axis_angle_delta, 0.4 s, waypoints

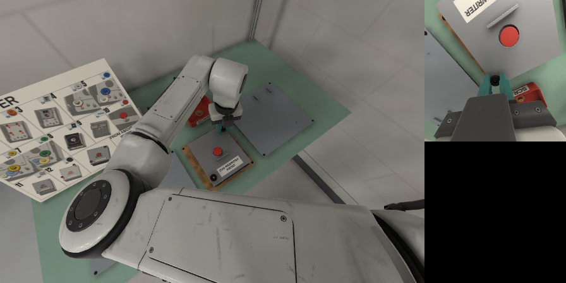R 710 -36 57, 1 0 -100, 36 93 1, 21. Base. Head -34 64. Camera 493 160 540, 36 -25 -90, -57 -82 0

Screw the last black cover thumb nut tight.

position: 0.0 0.0 0.1; rotation: 0.06 0.10 0.99 0.1; gripper: 3.3
base: 0.0 0.0 0.0
